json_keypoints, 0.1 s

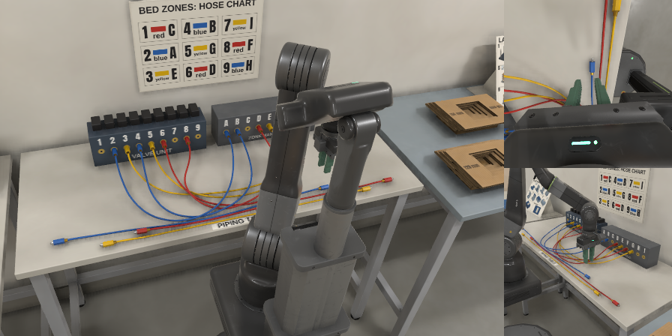R 336 -292 94, 1 0 -100, -100 -9 -1, 25. Base. Camera -611 331 1006, 71 -28 -65, -33 -94 6
{"arm": {"points": [335.5, -292.2, 213.9, 358.4, -289.7, 94.0, 313.9, -294.0, 93.8]}, "base": [0.0, 0.0, 0.000]}

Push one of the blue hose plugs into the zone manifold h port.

{"arm": {"points": [328.6, -299.0, 189.3, 350.9, -299.1, 69.3, 306.2, -299.9, 69.3]}, "base": [0.2, 0.0, 0.000]}
